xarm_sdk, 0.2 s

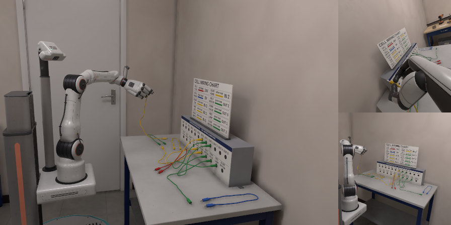R 615 293 351, 85 21 -49, 24 -97 0, 0, tips 25 53 155, 26 78 157, 9 64 88, -14 61 79, -32 59 72. Base. Camera 78 -1394 573, 37 91 -20, 93 -37 4
arm.set_servo_cartesian([615.2, 293.4, 351.4, 179.6, -60.5, 14.2])
arm.set_gripper_position(0)
arm.move_thumb(25.0, 53.2, 154.5)
arm.move_index(26.0, 78.2, 156.5)
arm.move_middle(8.8, 64.2, 88.5)
arm.move_ring(-14.2, 61.5, 79.2)
arm.move_little(-31.8, 59.4, 71.8)
base.move(0.0, 0.0, 0.0)

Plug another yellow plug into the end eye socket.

arm.set_servo_cartesian([609.7, 292.7, 403.2, 179.4, -68.8, 12.9])
arm.move_thumb(29.1, 73.7, 142.9)
arm.move_index(30.4, 58.9, 144.6)
arm.move_middle(8.8, 64.4, 87.9)
arm.move_ring(-14.3, 61.6, 79.3)
arm.move_little(-31.3, 59.3, 71.8)
